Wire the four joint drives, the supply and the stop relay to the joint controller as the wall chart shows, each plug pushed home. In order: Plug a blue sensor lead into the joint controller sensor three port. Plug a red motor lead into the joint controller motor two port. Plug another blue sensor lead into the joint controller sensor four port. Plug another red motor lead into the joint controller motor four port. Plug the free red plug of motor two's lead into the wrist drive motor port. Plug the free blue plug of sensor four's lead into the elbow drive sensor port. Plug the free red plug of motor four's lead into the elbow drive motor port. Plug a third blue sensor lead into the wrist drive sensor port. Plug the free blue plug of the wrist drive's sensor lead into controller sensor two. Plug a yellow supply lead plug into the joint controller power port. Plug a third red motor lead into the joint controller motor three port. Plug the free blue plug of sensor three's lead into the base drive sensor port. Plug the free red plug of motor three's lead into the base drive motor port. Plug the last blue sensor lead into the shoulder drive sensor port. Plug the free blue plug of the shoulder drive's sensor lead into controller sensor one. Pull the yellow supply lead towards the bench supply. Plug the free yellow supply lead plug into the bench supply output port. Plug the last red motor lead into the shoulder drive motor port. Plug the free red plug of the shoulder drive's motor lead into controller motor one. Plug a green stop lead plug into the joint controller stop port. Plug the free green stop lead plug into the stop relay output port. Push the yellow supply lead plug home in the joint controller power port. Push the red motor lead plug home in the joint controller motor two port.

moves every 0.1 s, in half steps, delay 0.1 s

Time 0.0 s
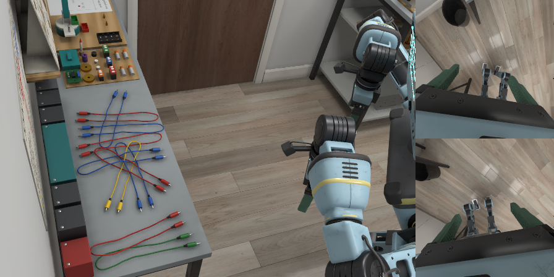C546 R631719493500600500531500595110e656684564 L589720421500600500531500595110e594689349

hold
R500496500e492508500 L500496500e495506503
R500484500e477518498 L502486500e484516510
R500472500e469518493 L502472501e479514516
R500462500e470508489 L502460501e480504519
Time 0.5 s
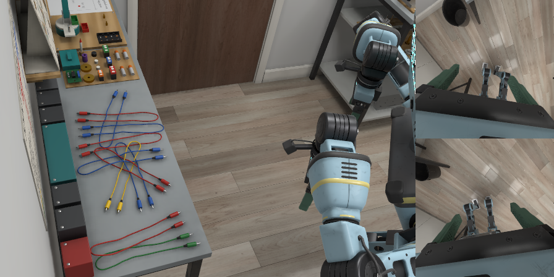C546 R631715493500600500531500595110e652687564 L589716421500600500531500595110e591691351

R502452500500500502500e474498486 L502450500e486492520
R502448500e478492485 L500450500e495478514
R500458500e484488487 L500460500e501468506
R498462500e489480490 L500460500e504462501
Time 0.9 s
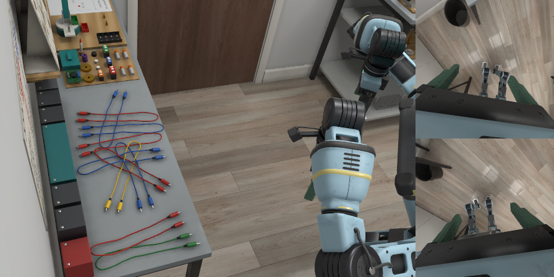C546 R632705493499600500531501595110e647685561 L589705421499600501531500595110e590687353

R500460500e496472493 L500460500e506460500
R500462500e501468496 L500462500e506462500
R500464500e503466497 L500464500e504464501
R500462500e505460497 L500460500e506460500
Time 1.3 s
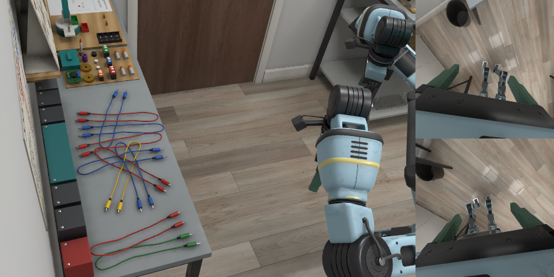C546 R632696493499600500531500595110e647679560 L589697421500600500531500595110e591678354

R500462500e506462499 L500462500500500502500e506462500
R500466500e506466499 L500466500e504466499
R500462500e506462499 L498462500e504462501
R500466500e508462500 L498466500e506460499
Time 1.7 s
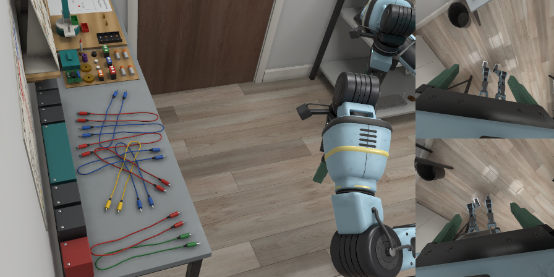C546 R632688493499600500531500595110e649670559 L589688421499600501531500595110e592670354

R498476500500500498500e509468502 L500476500500500498500e505466497
R498490500 L500492500e502484500
L498500500
hold
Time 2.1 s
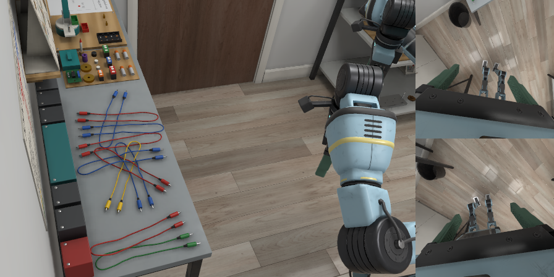C546 R631685493500600500531500595110e650666560 L589686421500600500531500595110e593666353

hold
hold
R500500500
B502499501
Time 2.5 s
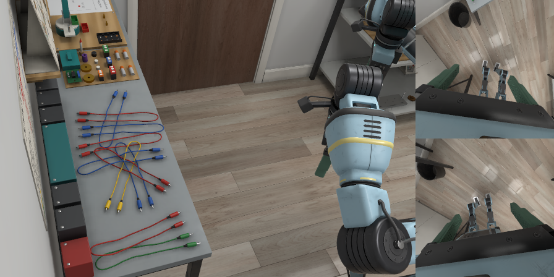C546 R631685493500600500531500595110e650666560 L589685421500600500531500595110e593666353

B506496505
B511492509
B517488513
B523485517
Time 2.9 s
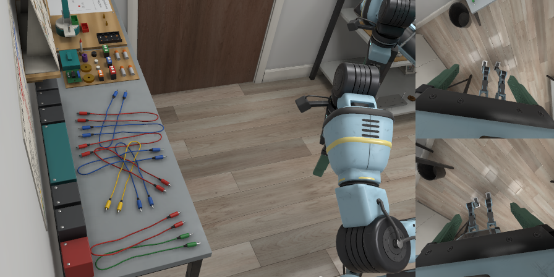C546 R627685496500600500528500596110e643666563 L586685423499600501529500596110e592666355

B528482521
B533479524
B537476528
B541474531
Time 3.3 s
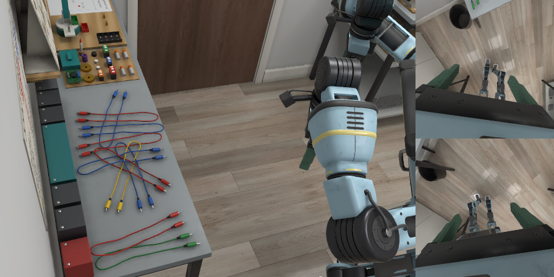C546 R612685503500600500521500598110e623666571 L577685427499600500522500598110e587666360

B545472534
B548470536
B550468538
B554466540
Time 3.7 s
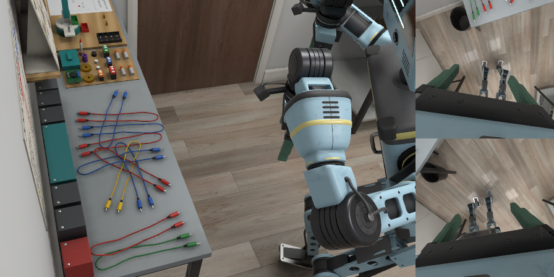C546 R589685511500600500510500599110e593666580 L563685432499600500511500599110e581666366

B555465541
B557465543
B558465543
B557465543
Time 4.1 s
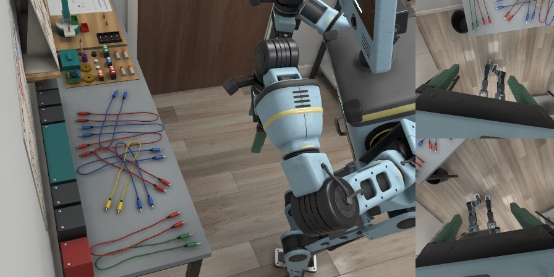C546 R561685518500600500497500600110e556666587 L545685436499600500498500600110e571666373

B556465542
B555465541
B554466540
B552467539
